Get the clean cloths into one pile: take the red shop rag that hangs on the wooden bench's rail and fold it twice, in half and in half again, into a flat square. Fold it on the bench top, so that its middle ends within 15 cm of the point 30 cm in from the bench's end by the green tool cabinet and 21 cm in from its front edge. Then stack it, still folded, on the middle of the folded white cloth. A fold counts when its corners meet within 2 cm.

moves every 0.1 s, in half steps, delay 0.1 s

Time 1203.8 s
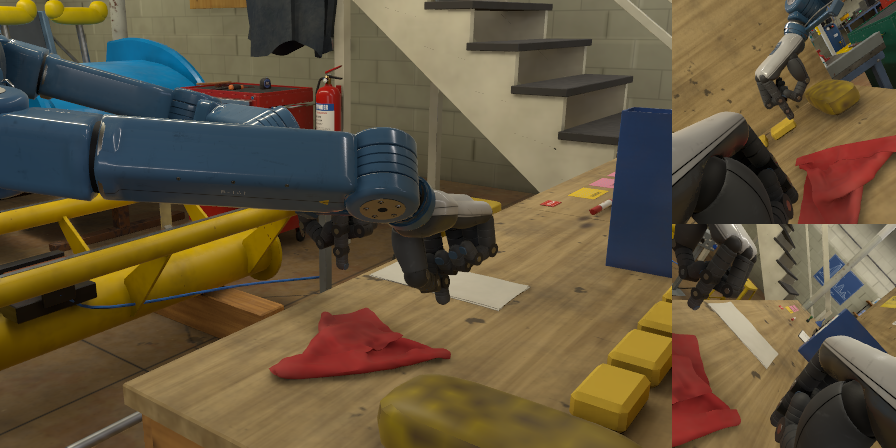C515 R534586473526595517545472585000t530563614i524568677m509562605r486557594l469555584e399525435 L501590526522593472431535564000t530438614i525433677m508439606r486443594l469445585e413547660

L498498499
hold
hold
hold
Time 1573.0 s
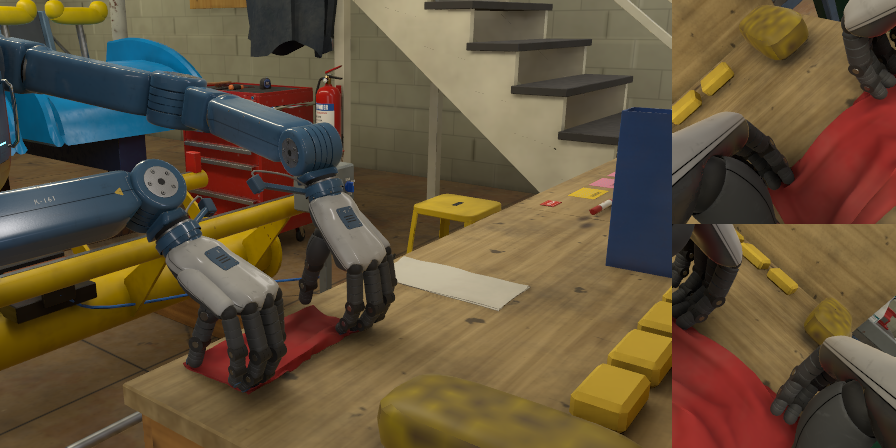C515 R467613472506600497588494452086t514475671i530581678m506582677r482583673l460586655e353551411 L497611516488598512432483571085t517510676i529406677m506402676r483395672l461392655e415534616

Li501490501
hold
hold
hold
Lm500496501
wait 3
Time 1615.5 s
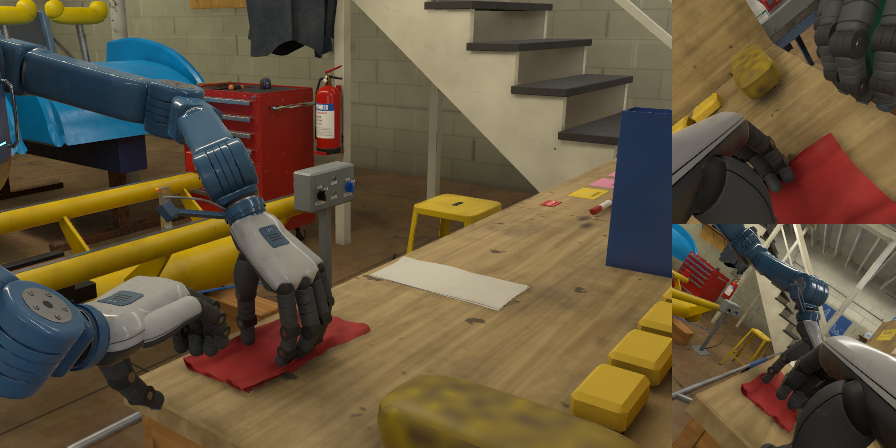C515 R444601450520586546535450579060t522526677i530607678m506607678r482608673l461611655e338498402 L474612490498600501425497567068t515496679i530406678m506407677r483404672l461400655e414539614

Lt499512497
L498502503
hold
hold
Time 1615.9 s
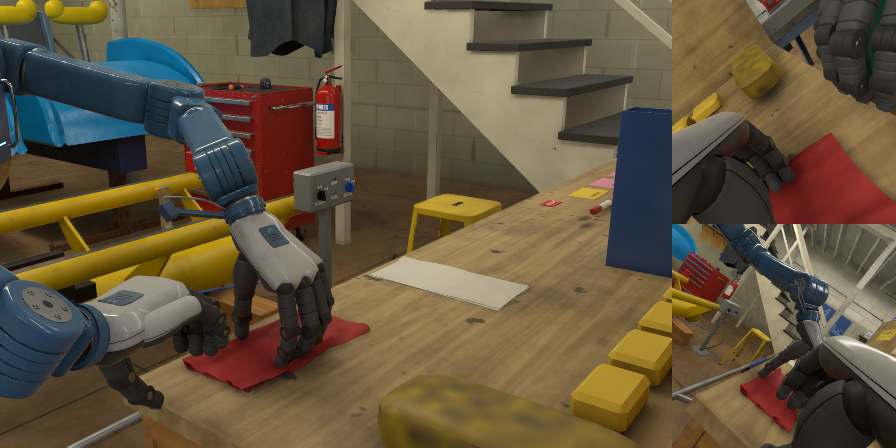C515 R444601450520586546535450579060t522526677i530607678m506607678r482608673l461611655e338498402 L474612490498600501425497567084t513512675i530405678m506406677r483404672l461400655e414539614

L496504505498500496500
L496504505493500493500
L496504505495500494500
hold
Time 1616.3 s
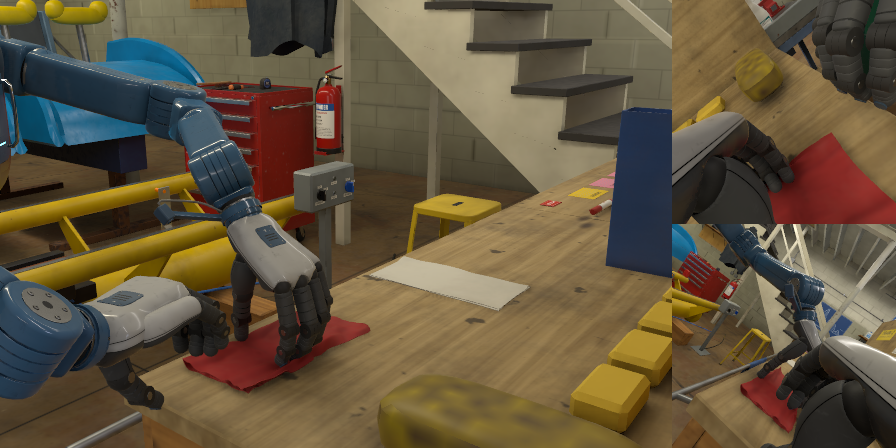C515 R444601450520586546535450579060t522526677i530607678m506607678r482608673l461611655e338498402 L474612490502600498425502567085t513512675i530405678m506406677r483404672l461400655e414540616

hold
L496498502
L498490503
L498480503
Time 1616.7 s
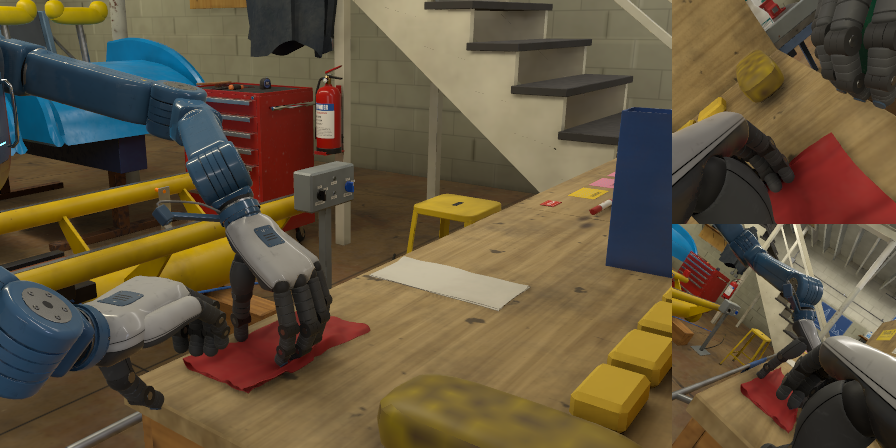C515 R445602450520586546535450579060t522526677i530607678m506607678r482608673l461611655e338498402 L474612490502600498425502567086t513512675i530405678m506406678r483404672l461400655e414540617

L498470503
L496464502
L496468502
L496480502
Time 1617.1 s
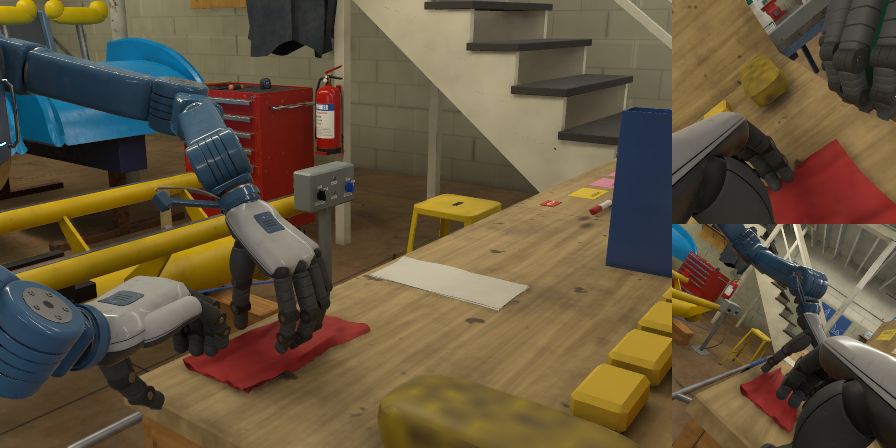C515 R445601450520586546535450579060t522526677i530607678m506607678r482608673l461611655e338498402 L474606490502600498425503567087t513512675i530405678m506404678r483404672l461400655e415538618

hold
hold
hold
L504496508t508495501m500500499
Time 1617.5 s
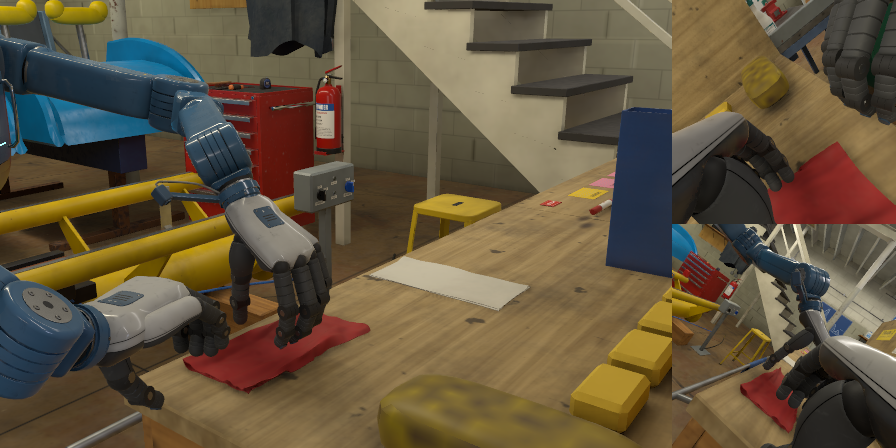C515 R445602450520586546535450579060t522526677i530607678m506607678r482608673l461611655e338498402 L474605490502600498425502567087t513512675i530405678m506404678r483404672l461400655e415537618

L510494517502500501500t508492501e501492496
L519494526t507490501
L522492531502500504500t502490500
L522494531t501489500
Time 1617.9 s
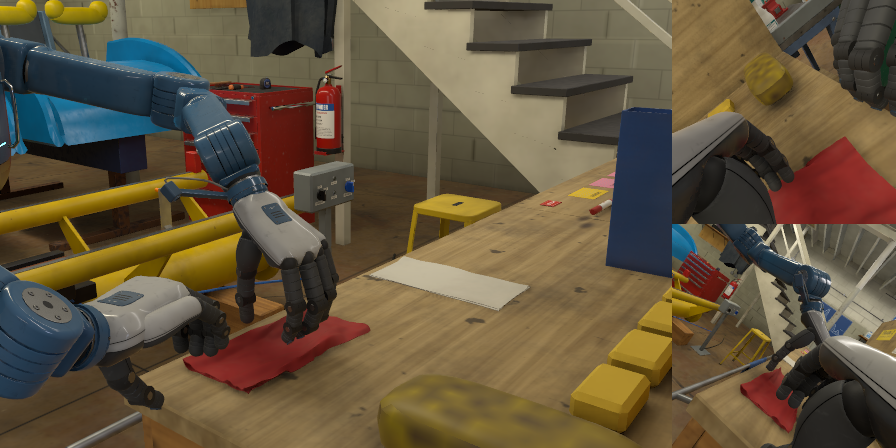C515 R445601450520586546535450579060t522526677i530607678m506607678r482608673l461611655e339498402 L477605494501600500425501567077t521503676i530405678m506404678r483404672l461400655e416535620

L519494526t500489500
L510496517502498501500t500489500
L503496510t500489500
L499498502t500489500
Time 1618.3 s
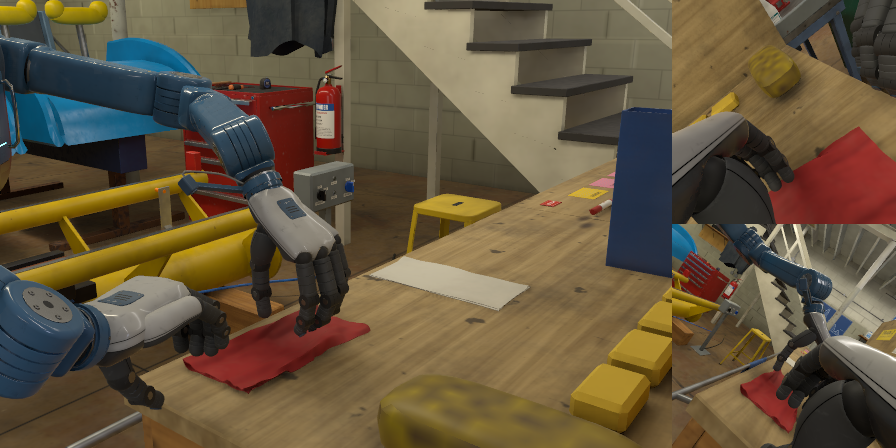C515 R445601450520586546535450579060t522526677i530607678m506607678r482608673l461611655e338498402 L481604498499600501425499566063t521489676i530405678m506404678r483404672l461400655e416535622

Lt500489500
L496500502t500489500
Lt500489500
L498500503t500489500
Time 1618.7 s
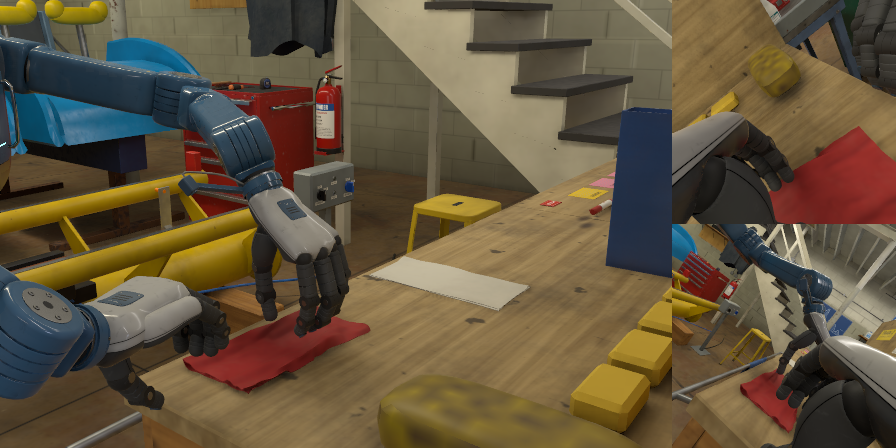C515 R445602450520586546535450579060t522526677i530607678m506607678r482608673l461611655e338498402 L481604498499600501425498566050t522475676i530405678m506404678r483404672l461400655e416535622

Lt500498500
L497500500t500494499i500503499m500502500
Lt500498500i500500501m500500501
L496500502t500495500i500499500
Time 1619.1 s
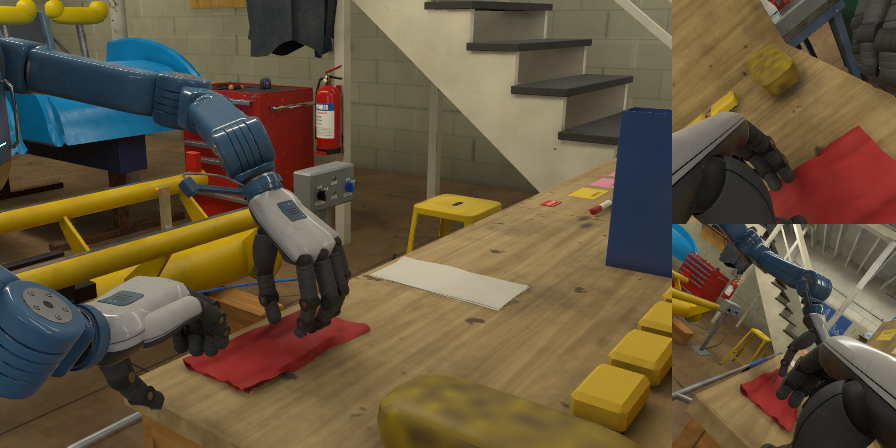C515 R445602450520586546535450579060t522526677i530607678m506607678r482608673l461611655e338498402 L481605498499600501425498566041t522468676i530406677m506405678r483404672l461400655e416535622

L498502503t499496500m500499500
L498510503t500495499i500502499m500501499
L498516503t501489498i500507499m500503499
L499522502t500500501i500500501m500499500
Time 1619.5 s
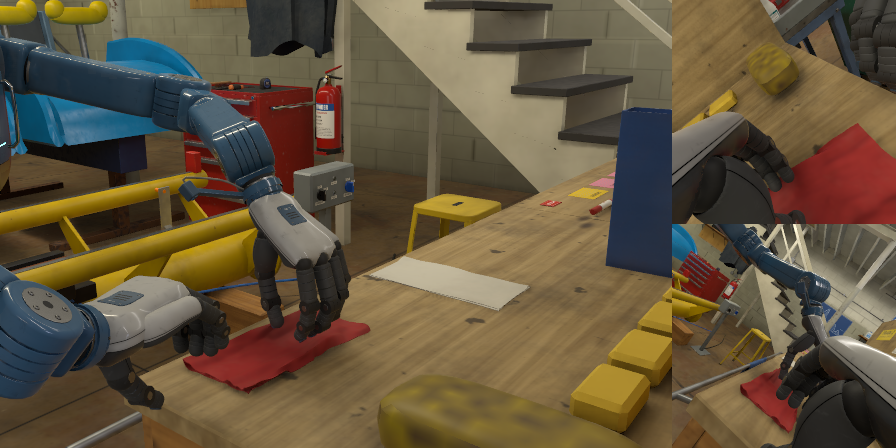C515 R445601450520586546535450579060t522526677i530607678m506607678r482608673l461611655e338498402 L481607498499600501425498566036t522462676i530406678m506405678r483404672l461400655e416536622

L499524502t500497500i500501500m500501500
L496520502t499505502i500496501m500498501
L496514502m500499500
hold
